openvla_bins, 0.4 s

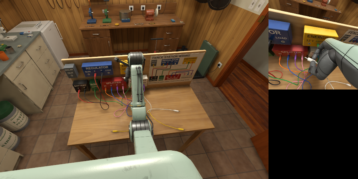R -48 -71 834, -33 68 65, 31 -58 76, 0, tips 23 41 129, 25 67 131, 8 54 78, -14 51 69. Base. Head 83 48. Camera 847, 0 -67 -74

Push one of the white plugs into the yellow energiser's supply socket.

128 128 128 128 128 128 0 128 128 128 128 128 128 128 128 128 128 128 128 128 128 128 128 128
